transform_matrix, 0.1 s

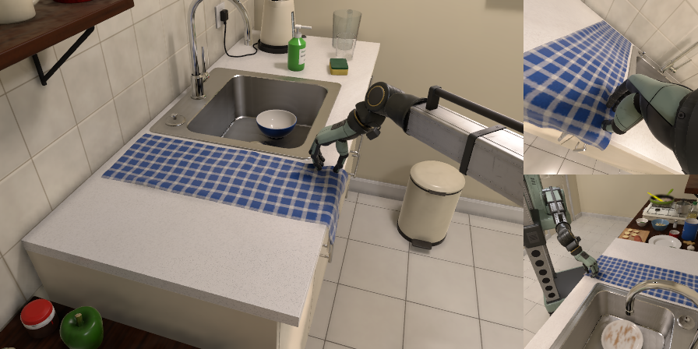R 128 -735 931, 0 -1 -100, 67 -74 0, 27, tips 15 26 124, 21 68 125, 4 67 125, -13 68 122. Camera 680 -19 1564, -36 -72 -60, -89 45 0
matrix: 0.740 0.673 0.001 0.128 0.673 -0.740 -0.006 -0.735 -0.003 0.005 -1.000 0.931; gripper: 0.027; thumb: 0.015 0.026 0.124; index: 0.021 0.068 0.125; middle: 0.004 0.067 0.125; ring: -0.013 0.068 0.122

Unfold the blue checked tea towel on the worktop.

matrix: 0.740 0.673 0.001 0.128 0.673 -0.740 -0.006 -0.735 -0.003 0.005 -1.000 0.924; thumb: 0.015 0.025 0.125; ring: -0.012 0.069 0.122
